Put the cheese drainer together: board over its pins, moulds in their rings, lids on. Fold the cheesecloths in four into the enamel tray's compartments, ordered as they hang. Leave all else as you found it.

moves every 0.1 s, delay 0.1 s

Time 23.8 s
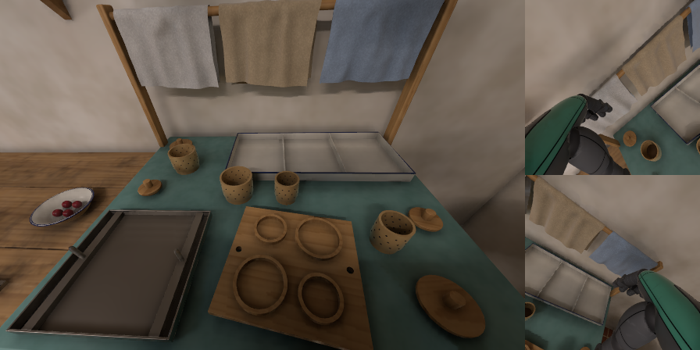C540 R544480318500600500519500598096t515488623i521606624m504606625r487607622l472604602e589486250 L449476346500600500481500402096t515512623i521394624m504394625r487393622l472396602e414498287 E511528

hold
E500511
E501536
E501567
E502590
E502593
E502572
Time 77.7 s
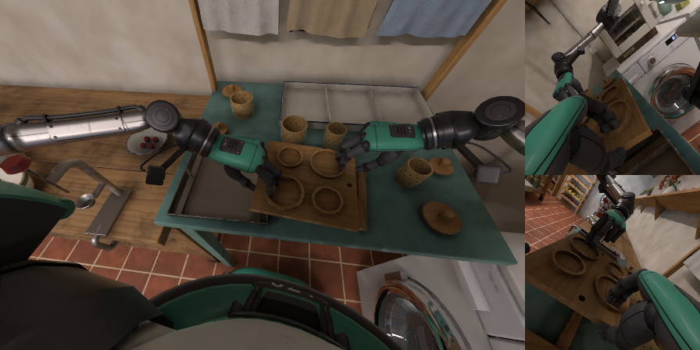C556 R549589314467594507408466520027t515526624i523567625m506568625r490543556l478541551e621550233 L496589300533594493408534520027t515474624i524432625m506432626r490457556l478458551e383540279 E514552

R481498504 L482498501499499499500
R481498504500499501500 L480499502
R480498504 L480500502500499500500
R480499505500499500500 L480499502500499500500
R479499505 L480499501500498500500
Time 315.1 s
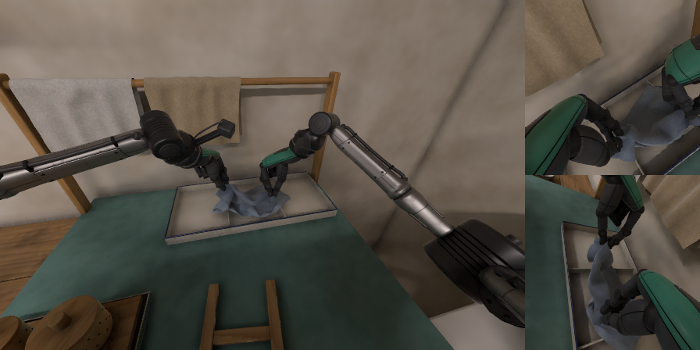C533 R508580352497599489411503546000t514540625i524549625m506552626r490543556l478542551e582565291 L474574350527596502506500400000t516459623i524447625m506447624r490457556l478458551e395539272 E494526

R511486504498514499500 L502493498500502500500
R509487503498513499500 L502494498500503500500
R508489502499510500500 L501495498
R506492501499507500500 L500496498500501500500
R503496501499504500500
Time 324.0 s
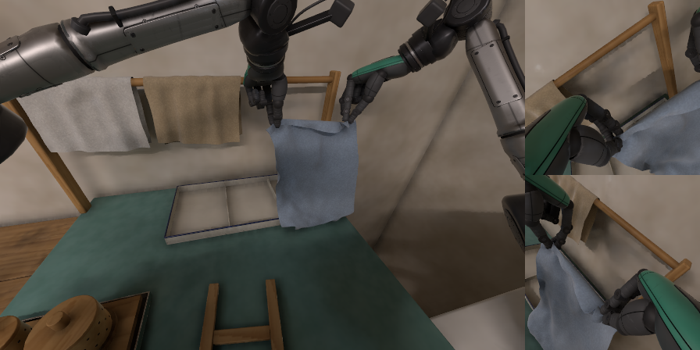C533 R551532362478597494439490579000t515540625i524549625m506552625r490543556l478542551e596544289 L508532353515598509512508401000t516459623i524447625m506447624r490457556l478458551e431511285 E494526

R496516518504501502500 L495514516504500501500
R497514516503501502500 L496514515504500500500
R497511511503501502500 L497511511
R498507508 L497508508502500500500
R499504504501500501500 L499504504
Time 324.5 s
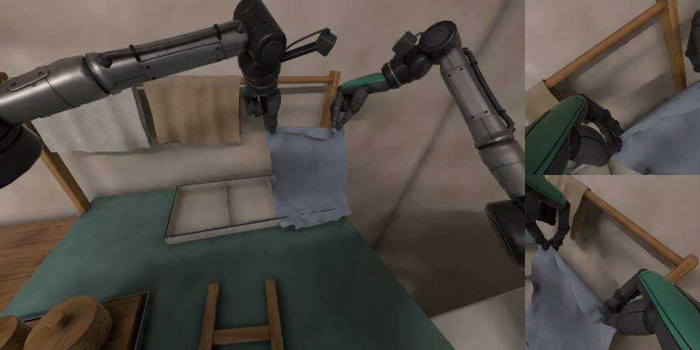C533 R549539371474597500441484579000t515540625i524549625m506552625r490543556l478542551e594548290 L506539361514598514512513402000t516459623i524447625m506447624r490457556l478458551e431516286 E494526

R499501502501500501500 L500502502
hold
hold
hold
hold
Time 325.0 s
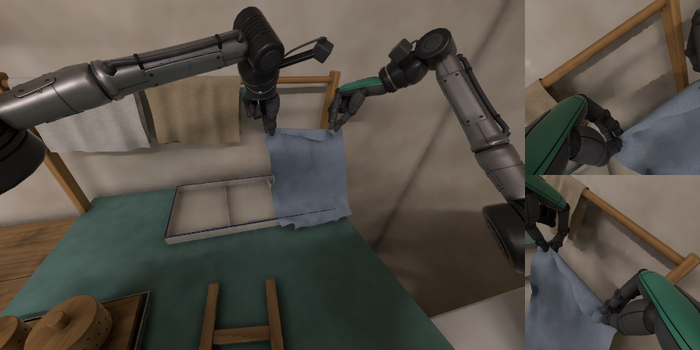C533 R549540372473596502441482579000t515540625i524549625m506552625r490543556l478542551e594549290 L506540363514598515512514402000t516459623i524447625m506447624r490457556l478458551e430516286 E494526

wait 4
R500500500
R500501501 L500500501
R499504502 L499503502501500500500
R498507504501501501500 L499507504
R497512507503501502500 L498511506502500500500e497502500
R497516510504501502500 L497514508503500500500
R497519512504501502500 L497516510504500501500
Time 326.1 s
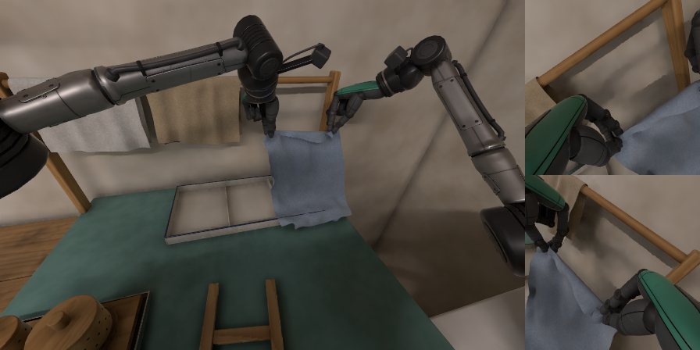C533 R548543374472596503442480579000t515540625i524549625m506552625r490543556l478542551e594551289 L505543364514598517512515402000t516459623i524447625m506447624r490457556l478458551e430517287 E494526

R497520513505502503500 L497518511504499501500
R497521513505502503500 L497519511504499500500
R498522512505502502500 L498521510504500500500
R497522510505502502500 L498523509504500500500
R497523508505502502500 L498523508504500500500
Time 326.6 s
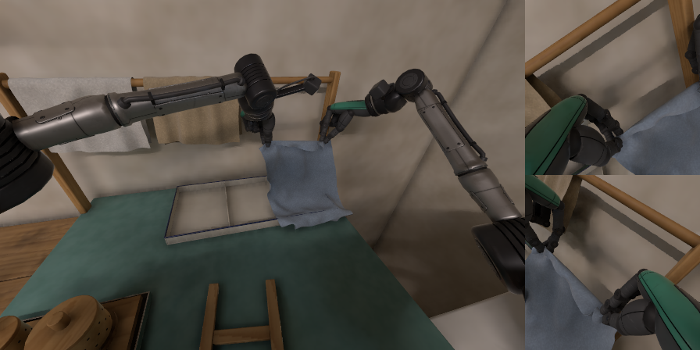C533 R547553380468594511445472578000t515540625i524549625m506552625r490543556l478542551e594558288 L504552370513596523513522403000t516459623i524447625m506447624r490457556l478458551e429522288 E494526

R498522506505502502500 L497522507504500500500
R499519505504503502500 L497520506504500501500e498507501
R499515503504502502500 L498515504503500501500
R499511502 L498510503502500500500
R500507501501501501500 L499506502
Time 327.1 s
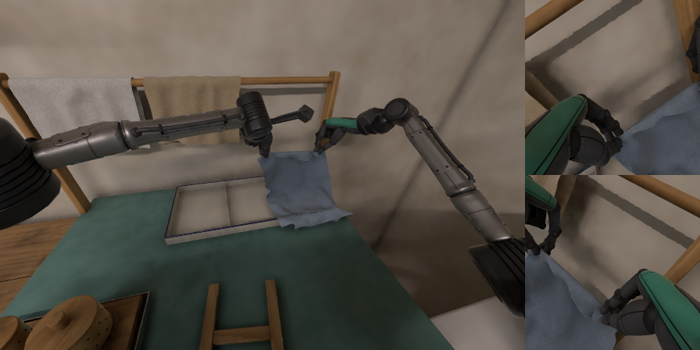C533 R546563384466592520449464578000t515540625i524549625m506552625r490543556l478542551e594565284 L503563374512595529512528405000t516459623i524447625m506447624r490457556l478458551e428527288 E494526

R500503501 L499503501501500500500
hold
hold
hold
hold
hold
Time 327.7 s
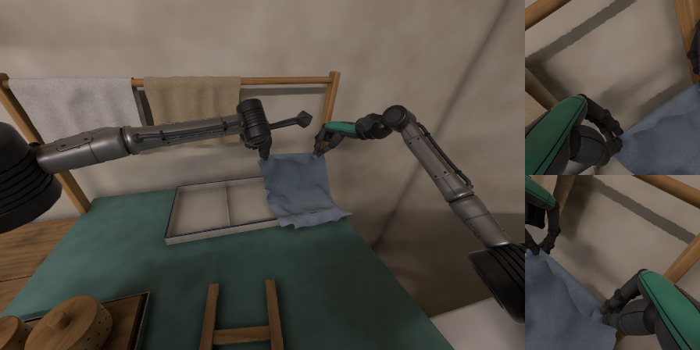C533 R546565385465591521450463578000t515540625i524549625m506552625r490543556l478542551e594566284 L502564374512594531512529405000t516459623i524447625m506447624r490457556l478458551e428528288 E494526

R500500498500499499500 L500500499499500500500
R501500496498498499500 L502501497498500500500
R503501494495497498500 L503502494496500499500
R504502492492496496500 L504504492494500499500
R505504490489494495500 L505505490491500498500
R505505488488493495500 L507506488490501498500
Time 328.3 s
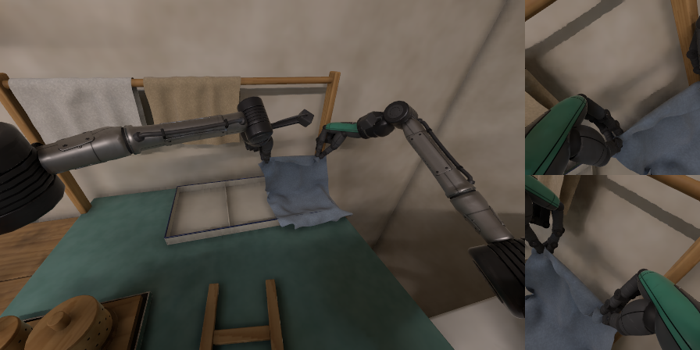C533 R547566382468594512445471578000t515540625i524549625m506552625r490543556l478542551e594564285 L504566372513596524512523403000t516459623i524447625m506447624r490457556l478458551e428528289 E494526

R506506487487492494500 L508507487489501498500
R507508486487491494500 L508509485489501498500
R507508485488491494500 L508510485489500497500
R507512484489490495500 L508511484489500497500
R507513483489489495500 L509512483489500498500e505502501
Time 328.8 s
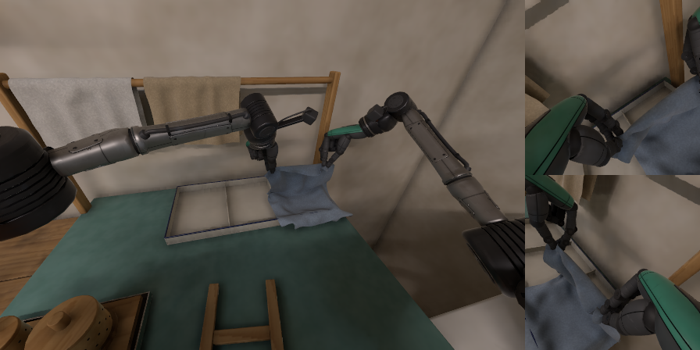C533 R550570375476597490433491574000t515540625i524549625m506552625r490543556l478542551e592559288 L507570365517598508512506401000t516459623i524447625m506447624r490457556l478458551e430530289 E494526

R508515483490489495500 L509514482489500498500e505502501
R509515483490490495500 L509515481489500498500
R509515483491491495500 L509517481490500498500
R508516483492492496500 L509517482491500498500
R507517484493492496500 L509518483491500498500
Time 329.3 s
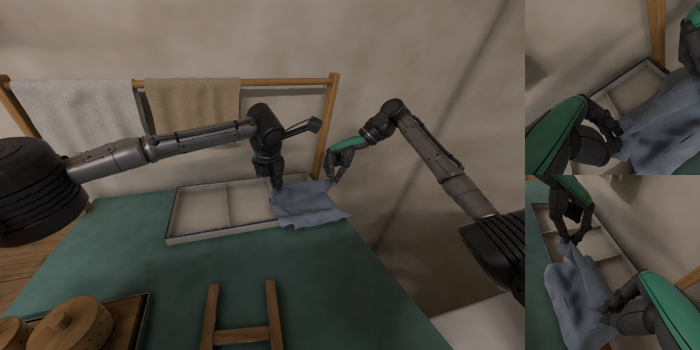C533 R555579365489594468420511560000t514541625i524549625m506552625r490543556l478542551e590557290 L512579355521597488512485402000t516459623i524447625m506447624r490457556l478458551e432533290 E494526

R508518485494493496500 L508518483491500498500
R508517485495494496500 L507517484492500499500
R507516485495495496500 L506515486493500499500
R505512488496496497500 L505512489495500499500
R504508491497497497500 L504509492496500499500
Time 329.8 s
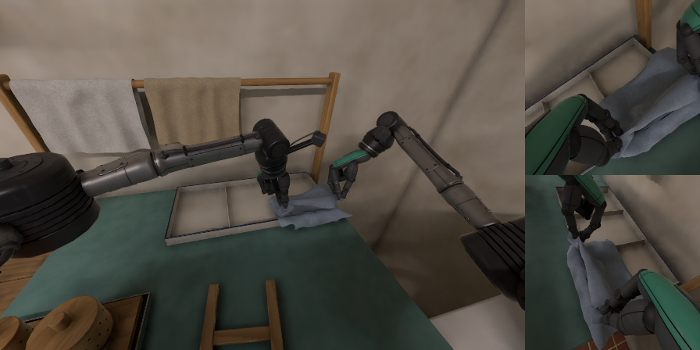C533 R559587357499591459416521549000t514541625i524549625m506552626r490543556l478542551e592560288 L516587346523594475512472405000t516459623i524447625m506447624r490457556l478458551e433537291 E494526

R502505495 L502505495
R501502497 L501502497
hold
hold
L500499500
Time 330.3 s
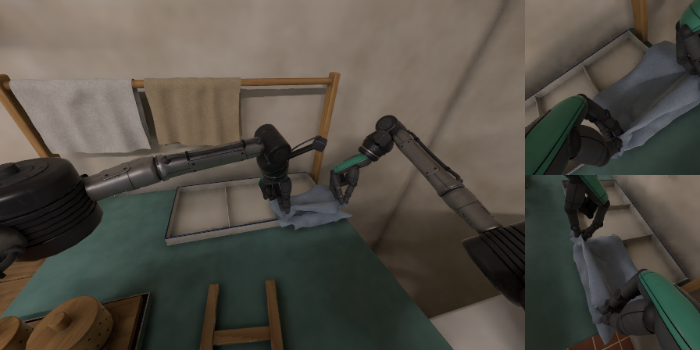C533 R560589355502590457415524547000t514541625i524549625m506552626r490543556l478542551e593561287 L517589345524593473512469406000t516459623i524447625m506447624r490457556l478458551e434539291 E494526

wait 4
R500500500 L500499499
R500501499500499500500 L500500498502500500500
R501502499500499501500 L500501497504500501500
R501503498500499501500 L501502496506500502500
R502504498500499501500 L502502495508500502500e497494500
R502505498500498501500e504501498 L502502494509500503500
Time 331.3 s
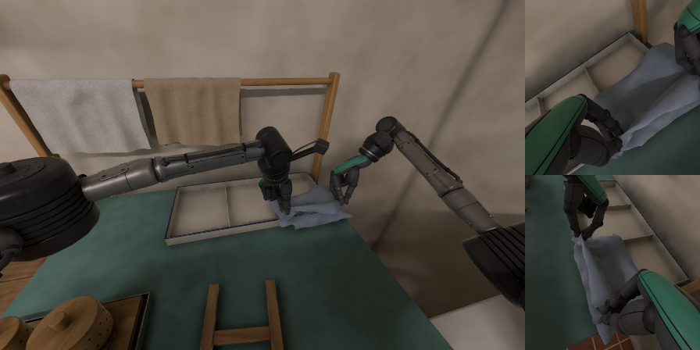C533 R561590355501590457414523546000t514541625i524549625m506552626r490543556l478542551e593561287 L517589344523594476512473405000t516459623i524447625m506447624r490457556l478458551e433539290 E494526

R502505498500498502500 L502503494509500503500
R502504498 L502502495508500502500
L501501496506500501500
R501501499 L500500497
L500500498501500501500
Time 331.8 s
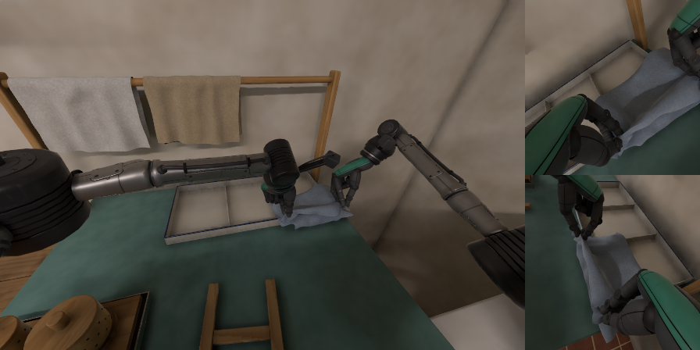C533 R561591354501590457413521544000t514541625i524549625m506552626r490543556l478542551e594561286 L518590342519598491513488402000t516459623i524447625m506447624r490457556l478458551e431536290 E494526

hold
L500500500
hold
hold
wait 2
Rt502516495i498495498m500494497r500500501 Lt500492497i499505498m500502499r499500501
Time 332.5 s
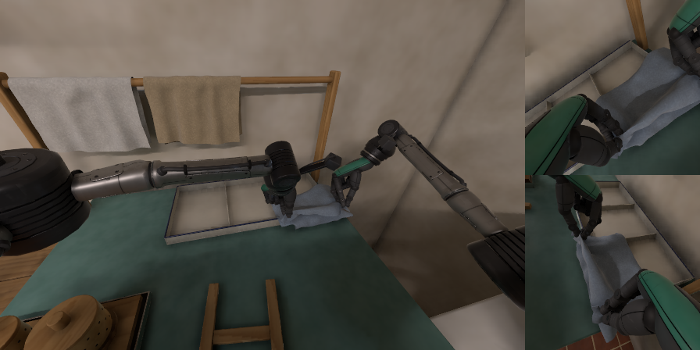C533 R562591354501590457413521544000t514541625i524549625m506552626r490543556l478542551e594561286 L518590341518598492513489401000t516459623i524447625m506447624r490457556l478458551e432536290 E494526

Rt501503498i500508502m500504499r500498503l500499501 Lt500502499i500497499m500495500r500501504l501501503
Rt501489499i500515501m500514500r500499505l500499504 Lt499512501i500487500m500487501r500502508l501503505
Rt500483499i501518500m500516500r500498505l501498505 Lt499516501i500484500m500485501r500501506l500502504
Rt500482500i500516500m500514500r500499504 Lt499515502r500501503
Rt500490500i499508499m500506500r500500502l500499502 Lt500508501m500494501r500500502l500500502
Rr500500502l500500502 Lr500500502
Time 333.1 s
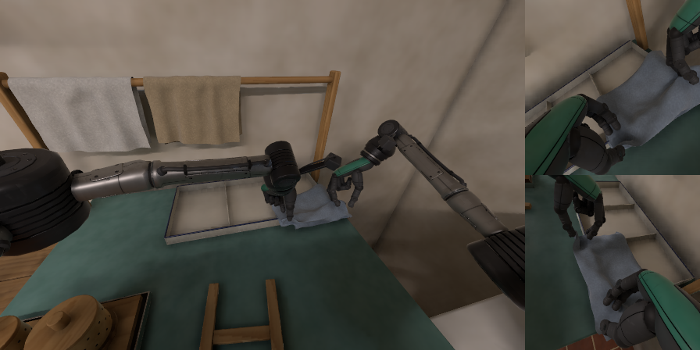C533 R562591354501590457413522544025t515528624i525567626m507568625r490541562l479540556e594561286 L518590341518598492513489401026t515473624i524432625m506433625r490459563l478461556e432536290 E494526

Rr500500502 Lr500500502
Lr500500502l501500502
Rr500500502l500500502
Lr500501501
Ll500500501
Rr500499501
Rl501499501
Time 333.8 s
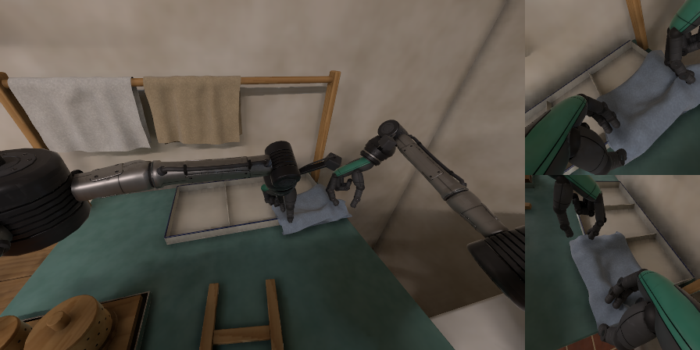C533 R562591354501590457413521544030t515524624i524569625m506569625r490541565l478540559e594561286 L518590341518598492513489401031t515476625i524431625m506430625r490460566l479461559e432536290 E494526

R500498500501499501500 L500498500500501500500
R500496500 L499495500500502500500
R499493501501499500500 L498492500501503500500
R496490501502498500500 L497490499502505500500
R493488503503497500500 L496489499502509500500
R490487505505496501500 L494488498503512500500
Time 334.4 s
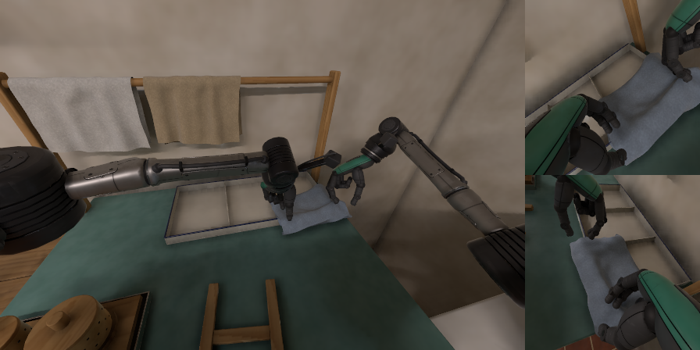C533 R561589354501591459412520543030t515524624i524569625m506569625r490540566l479539560e594561286 L517588341518598492508490401031t515476625i524431625m506430625r490460566l479461559e430535290 E494526

R488488506506495501500 L493489497504514501500
R487489506507494501500 L491490497505515501500e482494494
R486489506507494501500 L491490497505517501500
R485488506507494501500 L491490497505517501500
R485489506507494501500 L491492496504517501500
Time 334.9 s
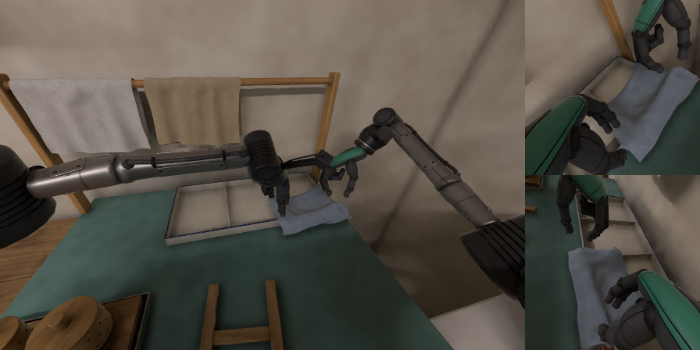C533 R555584358502595469408515537030t515524624i524569625m506569625r490540566l479539560e591559289 L514583341515599495484497401031t515476625i524431625m506430625r490460566l479461559e422534287 E494526

R485489507507494502500 L491491497505517501500
R486490507507495502500 L492491497505517501500
R488490507507495501500 L493491497505515501500
R490491505506495501500 L494492497504513501500
R492494503505496501500 L495494497503510500500
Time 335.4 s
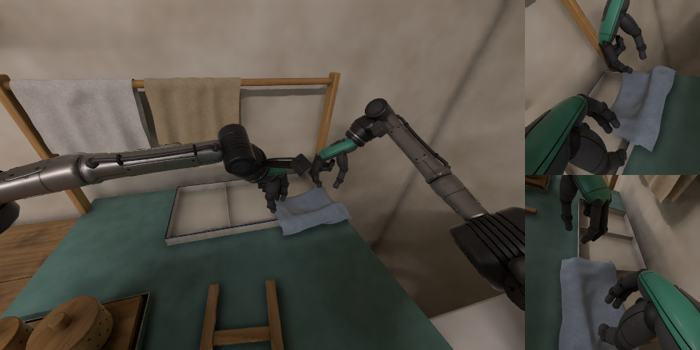C533 R548579362503598480405509529030t515524624i524569625m506569625r490540566l479539560e588558291 L509579339512599500456505410031t515476625i524431625m506430625r490460566l479461559e413534284 E494526

R495496502 L496497498501506500500
L498499499500503500500
hold
R500499500 L500499500500501500500
hold
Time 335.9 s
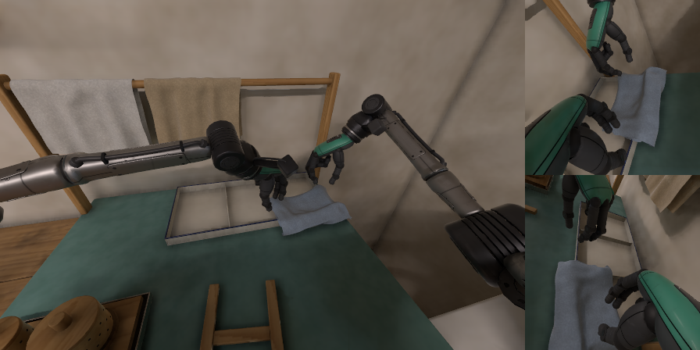C533 R546577363503599485404507526030t515524624i524569625m506569625r490540566l479539560e587557292 L508577338511599501447507415031t515476625i524431625m506430625r490460566l479461559e411534283 E494526

hold
hold
R499500500501499500500t500495500i500506500m500506500 L500500500t500505500i500495500m500495500
R498501500t500491500i500509500m500509500 L500500500501501500500t500509500i500491500m500491500
R494502500501498499500t500492500 L501502500502504500500
R489503499500498498500 L502503500503506500500
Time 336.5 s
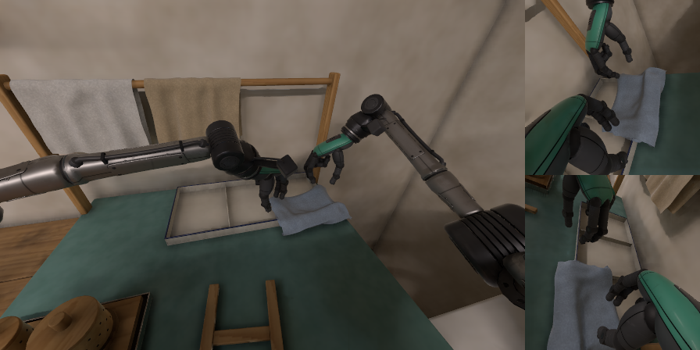C533 R545578363503599486403506525043t515518624i524576625m506576625r490540566l479539560e587557292 L508577339511599502446508416042t515482625i524424625m506424625r490460566l479461559e410534283 E494526

R483504500501496496500 L503505500505510500500e497502499
R478505501501494495500 L504506500506514500500
R474507501502493495500 L504508500507516500500
R471507501502493495500 L504508500508517499500
R471507501502493494500 L504508499508518499500
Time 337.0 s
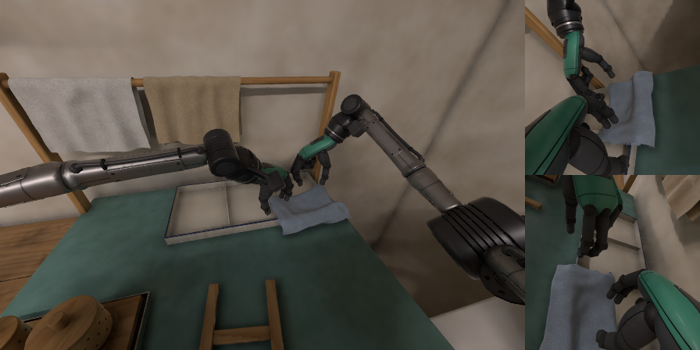C533 R536580363511599488402513517048t515516624i524578625m506578625r490540566l479539560e581557294 L510580339512599509429515431048t515485625i524422625m506422625r490460566l479461559e409536282 E494526

R471506501502493494500 L505508499508518499500
R471507501502493494500 L505508501508518500500
R472507501502493495500 L505509501508518500500
R472507501502493495500 L505509501508518499500e501509500
R472508501502493495500 L505510500508518499500
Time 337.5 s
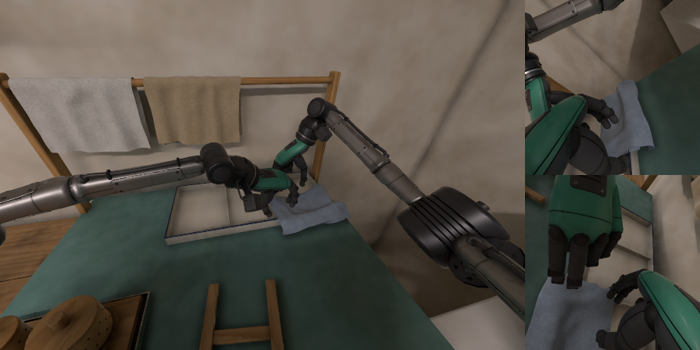C533 R522583364522597493403522505048t515516624i524578625m506578625r490540566l479539560e570555298 L512584339517597518412523459048t515485625i524422625m506422625r490460566l479461559e408541282 E494526

R473507501502493495500 L505510500508516500500
R476509501502494495500 L505511500507515500500
R482511500501495496500 L504511501505511499500
R488513500501497498500 L504513501504508500500
R494515500 L503515501502504500500
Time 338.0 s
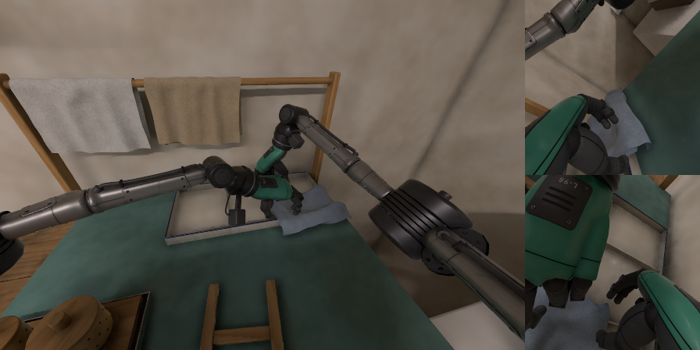C533 R510589365531595498405531495048t515516624i524578625m506578625r490540566l479539560e559553300 L515590340523594523405527484048t515485625i524422625m506422625r490460566l479461559e410548282 E494526

R499517500 L503516502501502500500
R501518500 L502516502
R501518500 L503515501
R501514500 L502512500
R501510500500499499500 L502509500
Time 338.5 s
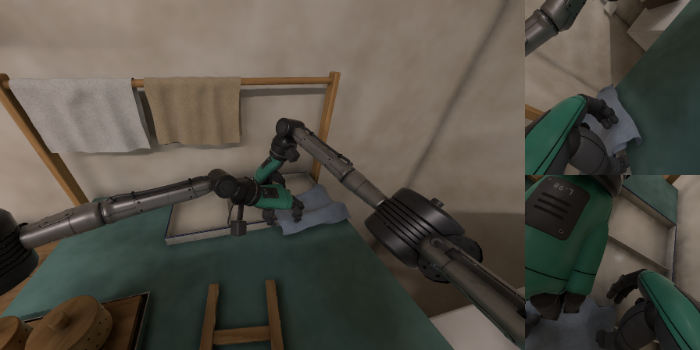C533 R509597365531595499405530495048t515516624i524578625m506578625r490540566l479539560e558557300 L516598341524594524405527488048t515485625i524422625m506422625r490460566l479461559e412553282 E494526

R501505500
R500502500500500500500 L500502500e500498501
Le500497501
R500500500
hold
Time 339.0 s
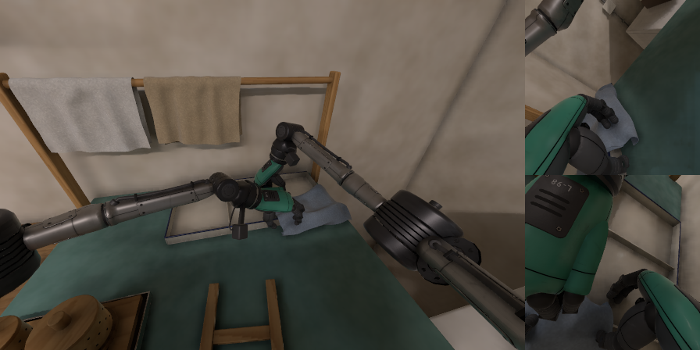C533 R510599365531595499405531495048t515516624i524578625m506578625r490540566l479539560e558558299 L516599341524594524405527488049t515485625i524422625m507421625r490460566l479461559e412553282 E494526

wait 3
Lm499501500
Rt500507500i500494500m500494500 Lt500492500i500506500m500506500
R501499500t500513500i500489500m500489500 L501500501t500487500i500511500m500511500
R503499500t500513500i500488500m500488500 L502500502t500487500i500512500m500512500
R504498500t500502500i500499500m500499500 L503500503t500499500i500504500m499506500
R504498500t500507498i500496499m500496499r500501498l500501498 L503499503t500494499i499503500m499504499r500500499l500500499
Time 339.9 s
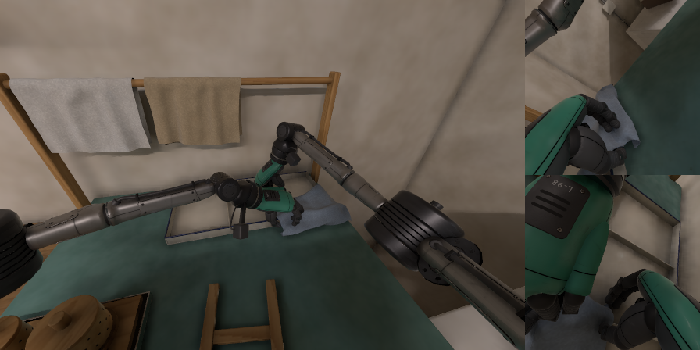C533 R511599365531595499405531495025t515527624i524567626m506567625r490540566l479539560e558558300 L517599341524594524405527488027t515473625i524432625m507429626r490460566l479461559e413553283 E494526

R504497500t501512497i499494499m500494498r500500497l501500497 L502498503t501489497i499505499m499507498r500500497l500500497
R504496501t501515496i499491498m500491497 L502496502t501484495i499508498m500508497l501500497
R503494501r500500497l501500497 L502494501500500500500t501488496r500500497
R502494500t500506498i500496499m500497499r500500497 L502494501i500504499m500505499r500500497l501499498
R501495499t500503500l500500497 L501495500t500497500l501499498
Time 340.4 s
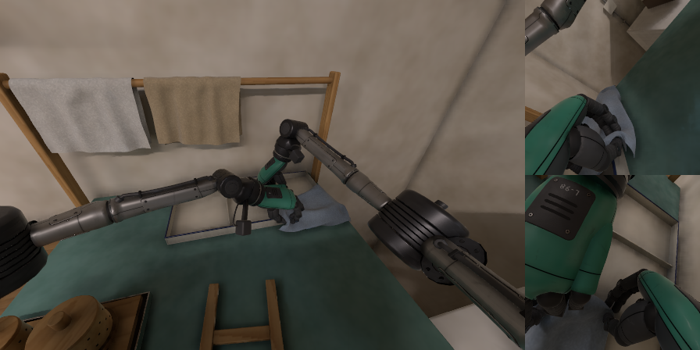C533 R512597365531595499405531495005t516540621i523560624m506560623r490540563l479539556e559557299 L518598342524594524404527488006t516460620i523440624m507438623r490460563l479461556e414553283 E494526

R501497499i500498500m500498500r500500497l500500498 L500496500r500500497l500500498
Rl500500498 Lt500498500i500502500m500502500r500500497l500500498
Rt500499501m500499501r500500497l500501498 Lt500500501l500500498
Rt500497502i500500501r499501498l500501498 Lt500503502i500500501m500500501r500499497l500499498
Rt500495502i500501501m500501502 Lt500504502i500499501
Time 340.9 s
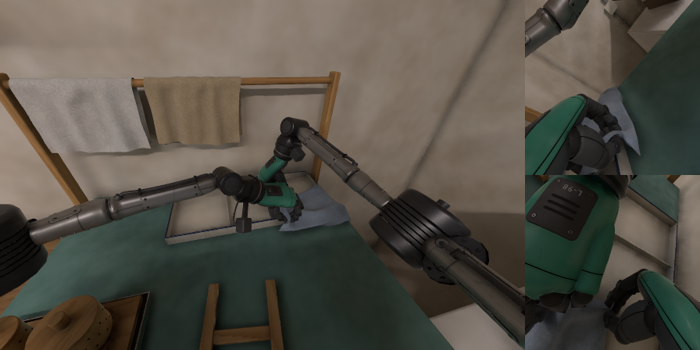C533 R513596365531595499405531495003t516541621i523559624m506559623r491540559l479540553e560557299 L518596342524594524405527488002t516458621i523442624m506440623r490460559l479460553e414552283 E494526

Rr499502500l500501500 Lt499504502r499498499
Rr500501502l500500502 Lt499510502i501495501m500496501r500500506l500501505
Rt499498500r500501503l500500503
Rt499498501r500500503 Lr500501505
Rr500500503l501499502 Li500499500r500500502
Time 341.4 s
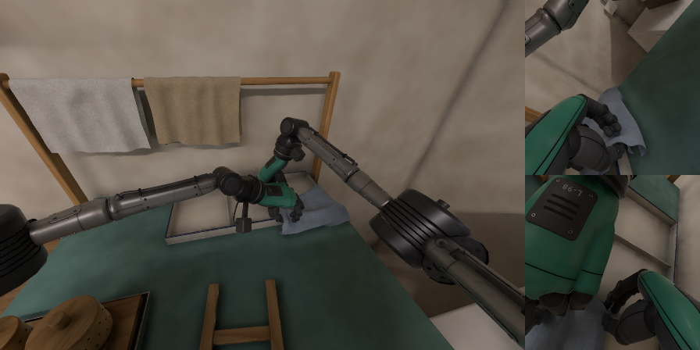C533 R513596365531595499405531495008t516537623i523560625m507560625r490541560l478540554e560557299 L518596342524594524405527488017t515468624i524437625m507437625r490460563l478461557e414552283 E494526

Rr500499502l501499502 Lr500500502l500500502
Rt500499500r500499502 Lr500500502
Rl500500502 Lt500499500r500500502l501500502
Rr500500502 Lt500495500i500505500m500504500
hold
Li500505500m500504500
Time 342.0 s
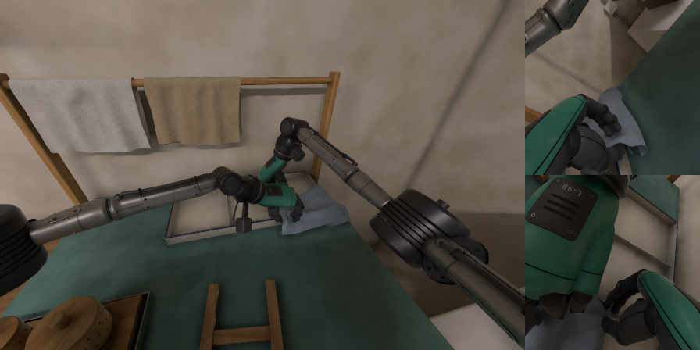C533 R513596365531595499405531495010t515534624i523560625m507560625r490540564l478539558e560557299 L518596342524594524405527488014t515467624i524439625m507438625r490460566l479461559e414552283 E494526

Lt500496500i500505500m500504500
Lt500496500i500505500m500504500
Lt500496500i500505500m500505500
Lt500496500i500506500m500505500
Lt500495500i500506500m500505500
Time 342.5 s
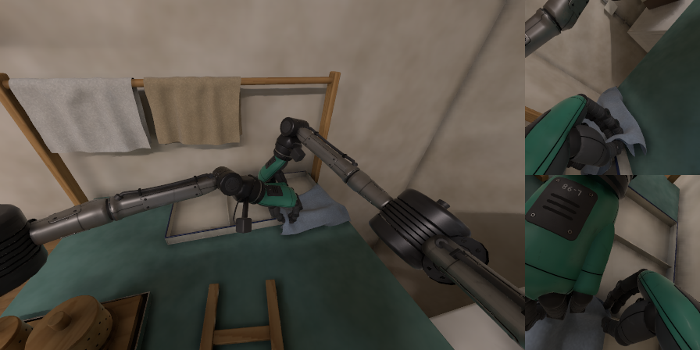C533 R513596365531595499405531495010t515534624i523560625m507560625r490541564l478540558e560557299 L518596342524594524405527488003t515462625i524446626m507443625r490460566l479461559e414552283 E494526

Rl500500501 L500500500t500494500i500506499m500506500
Rt500498501i501502501m500502501 Lt500493499i499506498m500506499
R500499501t500493501i501507501m500507501r500500501 L500500500t500495499i499504499m499503499
R498497501t500487501i501512501m500512501l501500501 L499499501t501489496i498505498m499506497
R496495501t500487500i500512500m500512500r500500501 L497496501t501483494i497507497m499508496r500500497l500500497
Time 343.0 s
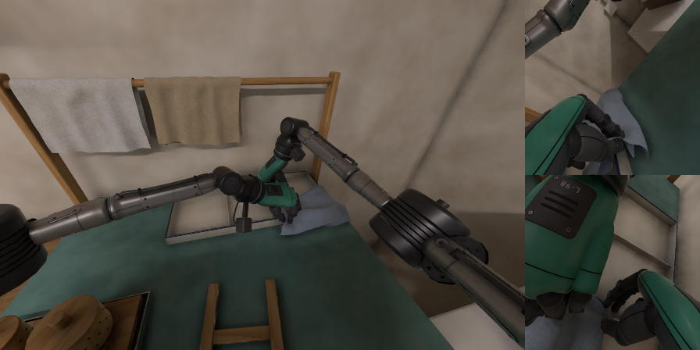C533 R513596365531595499405531495018t515531625i524564626m507564626r490541565l478539559e560557300 L518596342524594524405527488000t515463626i525451625m507446627r490460566l479461559e414552284 E494526

R493492501 L495493501t502479492i497509496m499509495
R490491501500500501500 L493491501t502480493
R488490501501501502500 L491491502501499501500r500500497l501500498
R487491502501501503500i500501500m500501500 L490491502502498502500l501499498
R488491503501501503500 L489492502502498503500r500500497l501499498
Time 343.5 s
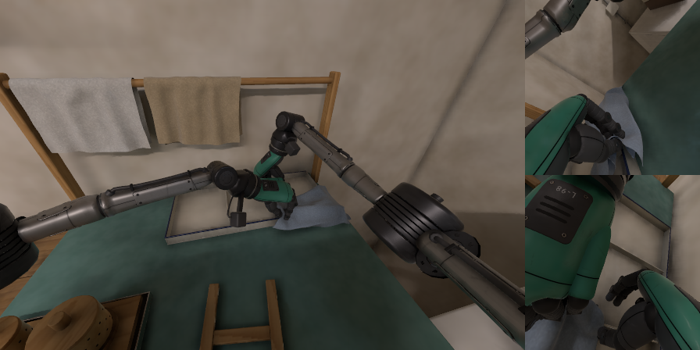C533 R508592366529596499404529496039t515520625i524574625m507574626r490541566l479539559e557554300 L515593343523594525404526487000t514460625i525451625m506447626r490460562l479461556e412551283 E494526

R487491503501501503500 L489492502501498503500r500500497l500500498
R488491502502501503500 L489493502501498502500l500500498
R489492501 L491494500501499502500r500499497l500500498e493491498
R491495500501501502500e498495501 L494495500501499501500l500499498
R495497500e500495501 L496497500501499501500r499499498
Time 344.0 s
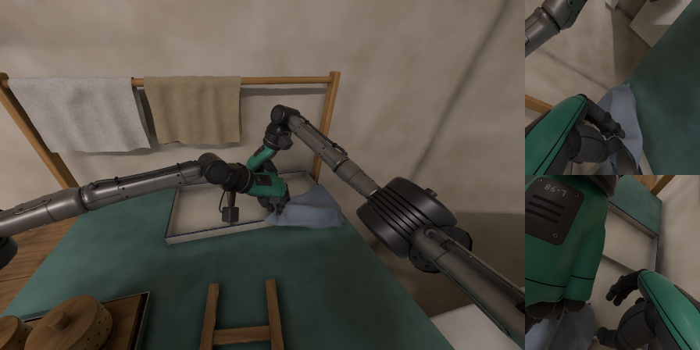C533 R502588367525597500403525497040t515519625i524574625m507575626r490541566l479539559e553552301 L510589343518594528404523485000t514460625i525451625m506447626r491459558l479460553e409546281 E494526

Lr499499499l500499499
L499501499
Lr500498499l500499499
hold
hold
Rt500502500i500499500m500498500
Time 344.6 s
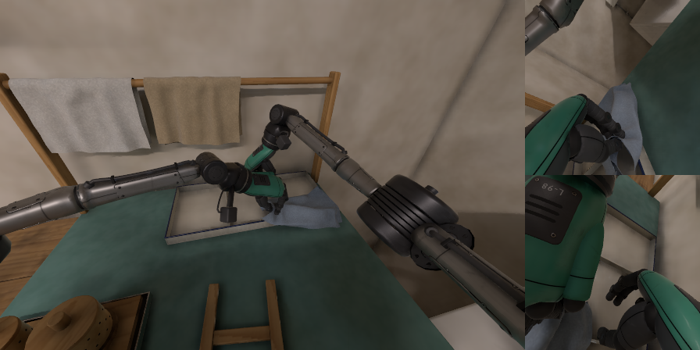C533 R501588367524597500403524498040t515519625i524574625m507575626r490541566l479539559e554551301 L509589343518594529404523485000t514460625i525451625m506447626r490457556l478458551e408545281 E494526

R500500500t500504500i500498500
R500502500498500502500t501509499i500496500m500496499r500500499l500500499 L501500499501500500500
R500503499497500504500t500502500i500499500m500498500r500500501l500499500 L501501499502500501500
R501505497495500506500t500499500i500499500 L500501499503500501500
R501507496493500508500m500501500l500500501 L501500498503499501500
R501510496492500509500 L501501498503499501500
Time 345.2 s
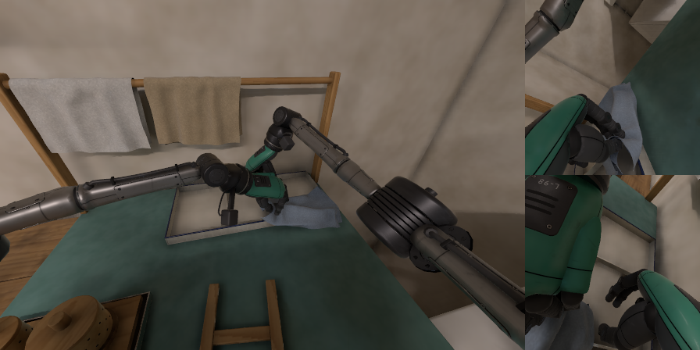C533 R501589367518598495402518497033t515524624i524572625m507571625r490540566l479539559e553552301 L509589343517593531404522485000t514460625i525451625m506447626r490457556l478458551e408545281 E494526

R501511495492500509500t500499500 L501501498503499502500
R501512495493500508500 L500502498503499501500
R502512496495500506500 L500501498503500501500
R501512496497501503500 L500502499502500501500
R501512497498501502500 L500502499
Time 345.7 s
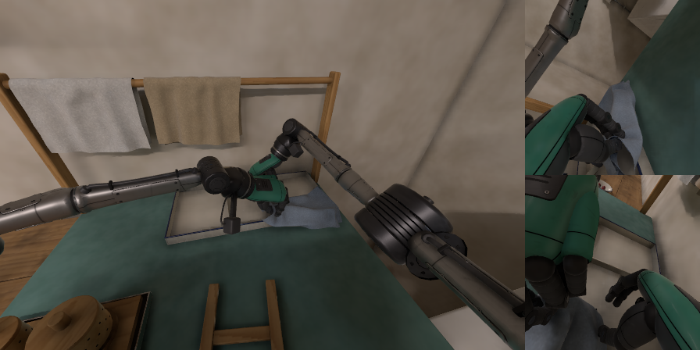C533 R501595364505599484400504496035t515522624i524572625m507572625r490541567l479539560e553555300 L509590343514592536403521485000t514460625i525451625m506447626r490457556l478458551e407544281 E494526

R500512498499500501500 L501503499
R500511499 L501502499
R500508499 L501501499
R500505499
R500503499
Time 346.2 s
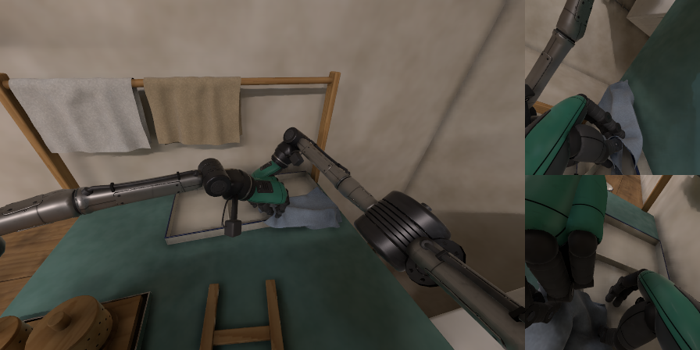C533 R501601363504598483400503496035t515522624i524572625m507572625r490541567l479539560e554558299 L509591342514592537403521485000t514460625i525451625m506447626r490457556l478458551e407544281 E494526

hold
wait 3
R500500499500499500500
R500500498500498501500
R500501498500494502500
R501501498501491502500m499500501
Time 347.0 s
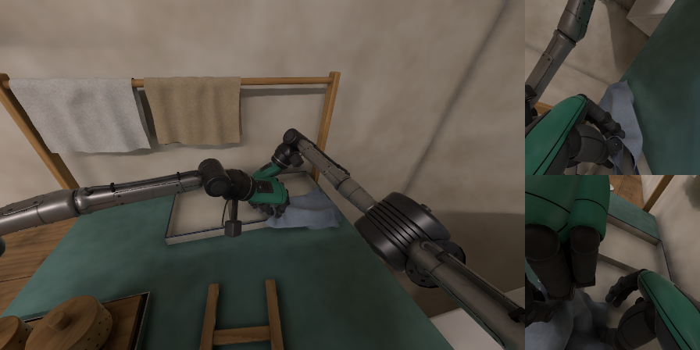C533 R501601363504598483400503495035t515522624i524572625m507572625r490541567l479539560e554559299 L510591342514592537403521485000t514460625i525451625m506447626r490457556l478458551e407544281 E494526

R501501497501489503500
R501501496501488503500 L500500500
R501501496501488503500m500501501
R501501497501489502500m501502501
R501501498500492502500
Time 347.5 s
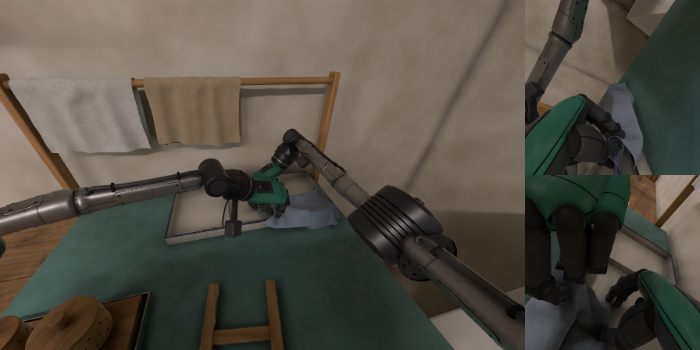C533 R501601362501599485403498477034t515522624i524572625m505571625r490541567l479539560e549555300 L510591342514592537403521485000t514460625i525451625m506447626r490457556l478458551e407544281 E494526

R500501498500495501500t500499500
hold
hold
hold
Rt500504500i500495500m500494499
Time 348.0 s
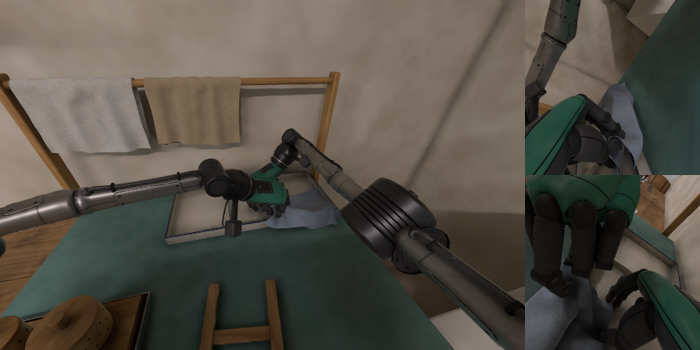C533 R502601361501599486405496469035t515522624i524572625m506572626r490541567l479539560e546552300 L510591342514592537403521485000t514460625i525451625m506447626r490457556l478458551e407544281 E494526

hold
Rt500504500i500495500m500494499
Rt500504500i500494500m500495500
Ri500495500m500495500
Rt499504500i500494500
